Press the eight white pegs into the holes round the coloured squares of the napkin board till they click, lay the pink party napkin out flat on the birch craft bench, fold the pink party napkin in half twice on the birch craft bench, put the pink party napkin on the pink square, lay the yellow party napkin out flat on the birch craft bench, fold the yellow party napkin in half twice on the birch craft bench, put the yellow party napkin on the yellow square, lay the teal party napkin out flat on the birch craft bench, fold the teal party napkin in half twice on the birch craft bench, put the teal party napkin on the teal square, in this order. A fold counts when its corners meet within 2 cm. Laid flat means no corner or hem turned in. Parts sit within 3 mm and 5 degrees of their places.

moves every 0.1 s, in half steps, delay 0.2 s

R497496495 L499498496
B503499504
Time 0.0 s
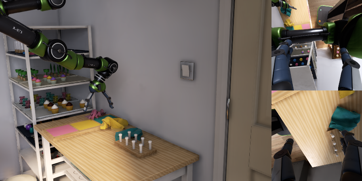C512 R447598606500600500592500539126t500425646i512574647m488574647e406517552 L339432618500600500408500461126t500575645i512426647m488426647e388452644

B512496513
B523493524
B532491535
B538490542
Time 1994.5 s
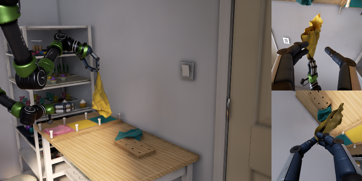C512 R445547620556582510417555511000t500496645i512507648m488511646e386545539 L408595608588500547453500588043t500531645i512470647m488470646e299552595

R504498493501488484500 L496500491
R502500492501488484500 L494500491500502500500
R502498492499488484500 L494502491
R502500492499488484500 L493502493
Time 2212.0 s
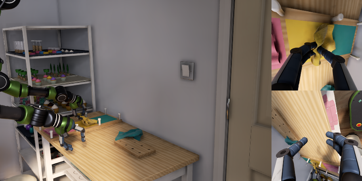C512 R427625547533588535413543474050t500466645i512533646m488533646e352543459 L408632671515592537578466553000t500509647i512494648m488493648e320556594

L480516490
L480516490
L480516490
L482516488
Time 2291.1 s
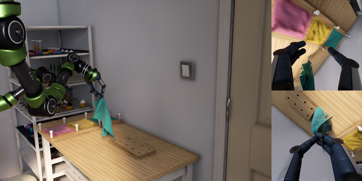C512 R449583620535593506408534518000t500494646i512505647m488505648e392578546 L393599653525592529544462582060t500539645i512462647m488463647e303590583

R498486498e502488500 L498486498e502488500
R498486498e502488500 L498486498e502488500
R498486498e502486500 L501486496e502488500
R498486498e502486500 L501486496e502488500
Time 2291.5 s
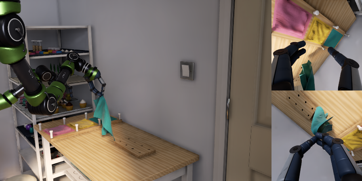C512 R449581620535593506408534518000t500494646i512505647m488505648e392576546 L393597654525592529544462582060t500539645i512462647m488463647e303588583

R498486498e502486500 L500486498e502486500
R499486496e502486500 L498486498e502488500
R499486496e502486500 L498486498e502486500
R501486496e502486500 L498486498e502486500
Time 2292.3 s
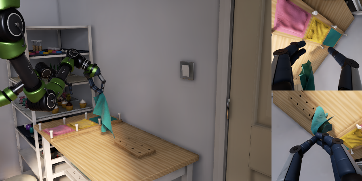C512 R449577620535593506408534518000t500494646i512505647m488505648e392572546 L393592653525592529544462582060t500539645i512462647m488463647e303584583

R498484498e502486502 L500484498e502486500
R498484498e502486502 L501484496e502486500
R498484498e502484500 L499484496e502486500
R498484498e502484500 L498484498e502486500
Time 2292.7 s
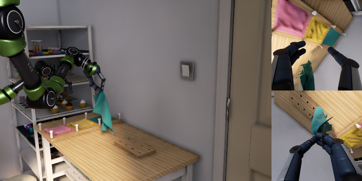C512 R449574620535593506408534518000t500494646i512505647m488505648e392569546 L393590654525592529544462582060t500539645i512462647m488463647e303582583

R498484498e502484500 L498484498e502486500
R499484496e502484500 L498484498e502486500
R501484496e502484500 L500484498e502486500
R501484496e502484500 L500484498e502486500
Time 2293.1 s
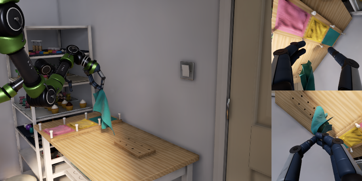C512 R449572620535593506408534518000t500494646i512505647m488505648e392567546 L393587653525592529544462582060t500539645i512462647m488463647e303579583

R500484498e502484502 L500484498e502486500
R498486498e502484502 L498484498e502486500
R498484498e502484502 L498484498e502486500
R498484498e502484502 L498484498e502486500
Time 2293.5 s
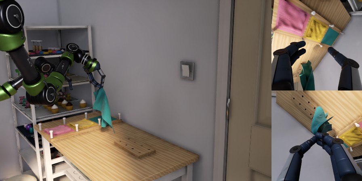C512 R449570620535593506408534518000t500494646i512505647m488505648e392564546 L393585653525592529544462582060t500539645i512462647m488463647e303577583

R498484498e502484502 L499484496e502486500
R498484498e502484502 L499484496e502486500
R498484498e502484500 L498484498e502486500
R499484496e502484500 L500484498e502486500
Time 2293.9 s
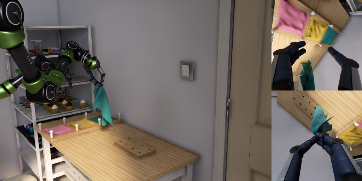C512 R449567620535593506408534518000t500494646i512505647m488505648e392562546 L393583653525592529544462582060t500539645i512462647m488463647e303574583

R499484496e502484500 L500484498e502486500
R501486496e502486500 L500484498e502486500
R500486498e502486502 L498484498e502486500
R500484498e502486502 L498486498e502486500
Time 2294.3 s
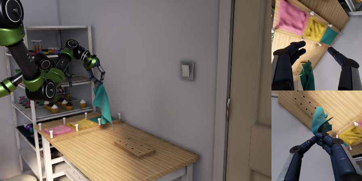C512 R449565620535593506408534518000t500494646i512505647m488505648e392560546 L393580653525592529544462582060t500539645i512462647m488463647e303572583

R498484498e502484502 L498486498e502486500
R498484498e502486502 L498486498e502486500
R498486498e502486502 L499484496e502486500
R498486498e502486502 L499484496e502488500
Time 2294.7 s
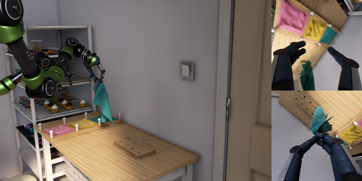C512 R449563620535593506408534518000t500494646i512505647m488505648e392557546 L393578654525592529544462582060t500539645i512462647m488463647e303569583

R498486498e502486502 L501484496e502486500
R499484496e502486500 L500486498e502486500
R499486496e502486500 L500486498e502486500
R499486496e502486500 L498486498e502488500
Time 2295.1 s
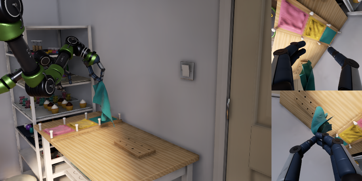C512 R449560620535593506408534518000t500494646i512505647m488505648e392555546 L393576653525592529544462582060t500539645i512462647m488463647e303567583

R500486498e502486502 L498486498e502488500
R500486498e502486502 L498486498e502488500
R500486498e502486502 L498486498e502488500
R498486498e502488502 L498486498e502488500
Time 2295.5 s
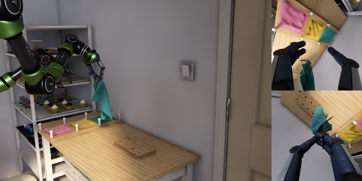C512 R449558620535593506408534518000t500494646i512505647m488505648e392553546 L393574653525592529544462582060t500539645i512462647m488463647e303565583

R498486498e502488502 L498488498e502490500
R498488498e502488502 L498488498e502490500
R499488496e502488500 L501488496e502490500
R499488496e502488500 L501488496e502490502
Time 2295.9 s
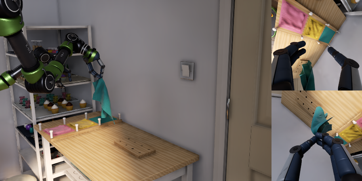C512 R449556620535593506408534518000t500494646i512505647m488505648e392551546 L393572654525592529544462582060t500539645i512462647m488463647e303563583

R499488496e502488500 L501488496e502490502
R498488498e502488502 L498488498e502490500
R498488498e502488502 L498488498e502490500
R498490498e502490502 L498488498e502490500
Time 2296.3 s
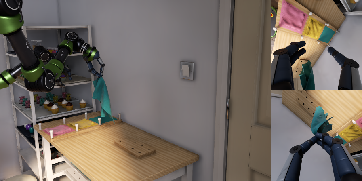C512 R449554620535593506408534518000t500494646i512505647m488505648e392549546 L393570653525592529544462582060t500539645i512462647m488463647e303561583

R498490498e502490502 L498488498e502492500
R500490498e502490502 L498490498e502492500
R501490496e502490502 L500490498e502492500
R501490496e502490500 L500490498e502492500
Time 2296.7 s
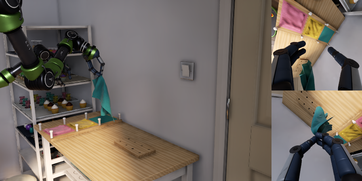C512 R449553620535593506408534518000t500494646i512505647m488505648e392548546 L393568653525592529544462582060t500539645i512462647m488463647e303560583

R499490496e502490500 L500490498e502492500
R498490498e502492502 L499490496e502492500
R498490498e502492502 L499492496e502494500
R498492498e502492502 L499492496e502494500
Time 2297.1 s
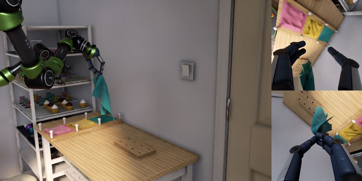C512 R449551620535593506408534518000t500494646i512505647m488505648e392546546 L393567654525592529544462582060t500539645i512462647m488463647e303558583

R498492498e502492502 L498492498e502494500
R498492498e502492500 L498492498e502494500
Re502492500 L498492498e502494500
R499494496 Le502494500
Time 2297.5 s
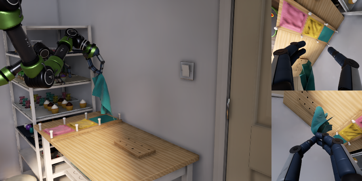C512 R449550620535593506408534518000t500494646i512505647m488505648e392545546 L393566653525592529544462582060t500539645i512462647m488463647e303557583

R499494496 L500494498
R499494496 L500494498
R500494498
R500494498 L498494498
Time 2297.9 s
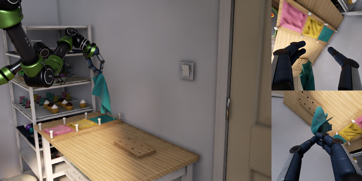C512 R449550620535593506408534518000t500494646i512505647m488505648e392544546 L393565653525592529544462582060t500539645i512462647m488463647e303556583

R500494498e502492502 L498494498e500494500
L498494498
R498496498
R499496496 L499496496
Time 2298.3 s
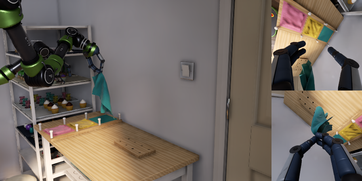C512 R449549620535593506408534518000t500494646i512505647m488505648e392544546 L393564654525592529544462582060t500539645i512462647m488463647e304556583

hold
hold
hold
R498498498
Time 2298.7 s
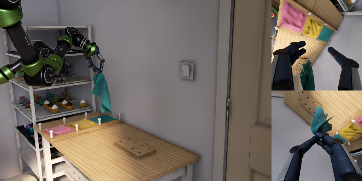C512 R449548620535593506408534518000t500494646i512505647m488505648e392543546 L393564653525592529544462582060t500539645i512462647m488463647e303555583

hold
hold
hold
hold
hold
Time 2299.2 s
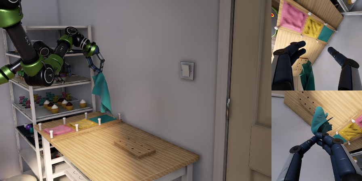C512 R449548620535593506408534518000t500494646i512505647m488505648e392543546 L393564653525592529544462582060t500539645i512462647m488463647e303555583

L500502492499498496500t500505500i500495500m500494500
L501504486496498489500
L500510478493496482500m500495500
L501512474491494476500
L502514470489494473500
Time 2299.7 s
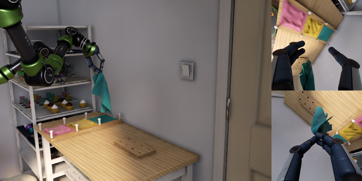C512 R449548620535593506408534518000t500494646i512505647m488505648e392543546 L393564653527592529543462582066t500542645i512459647m488459647e302555583

L502516468489494473500
L502518468489494473500
L504518468491494474500
L504518468491494472500
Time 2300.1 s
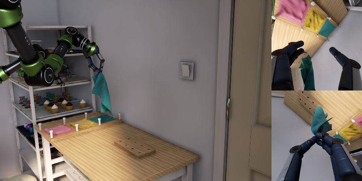C512 R449548620535593506408534518000t500494646i512505647m488505648e392543546 L394567648539589524534461586069t500544645i512458647m488457647e296554579

L504518468489496471500
L504518468489496471500
L504518468489494473500
L502518468489494473500
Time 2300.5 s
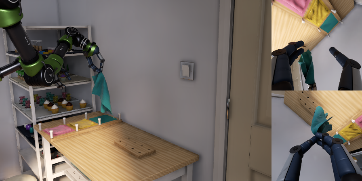C512 R449548620535593506408534518000t500494646i512505647m488505648e392543546 L395570643552583521525462589069t500544645i512458647m488457647e288552575

L502518470489494473500
L502520470489494473500
L504520470489494471500
L504518468491496472500
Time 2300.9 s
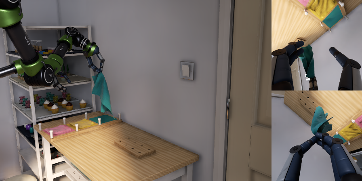C512 R449548620535593506408534518000t500494646i512505647m488505648e392543546 L396573638564575518516464592069t500544645i512458647m488457647e282549573

L503518466491496472500
L503518466489494473500
L503520466489494473500
L504520468489494473500
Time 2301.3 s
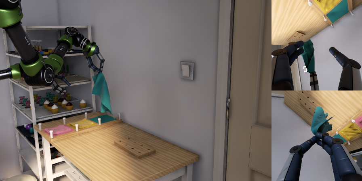C512 R449548620535593506408534518000t500494646i512505647m488505648e392543546 L397576634574565516508467594069t500544645i512458647m488457647e276547572

L504520468489494471500
L506520469489494471500
L504520468489494473500
L504520468489494473500
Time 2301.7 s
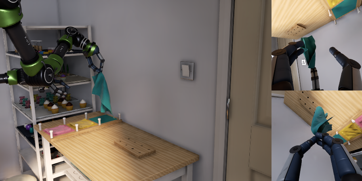C512 R449548620535593506408534518000t500494646i512505647m488505648e392543546 L398579629583553516499473596069t500544645i512458647m488457647e271545574

L504522468489494473500
L505520466489494471500
L507520467489494471500
L507518467489494471500
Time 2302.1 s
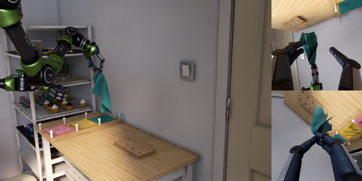C512 R449548620535593506408534518000t500494646i512505647m488505648e392543546 L399583624590541516492479598069t500544645i512458647m488457647e268544579

L507518467489496471500
L505518466489496473500
L505518466491494474500
L504518468491494474500
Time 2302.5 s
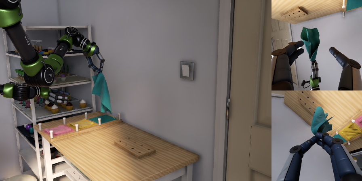C512 R449548620535593506408534518000t500494646i512505647m488505648e392543546 L400586619595527517486487598069t500544645i512458647m488457647e269545585

L506518469491494474500
L505516473490496478500
L505512476493496482500
L501508484496498489500
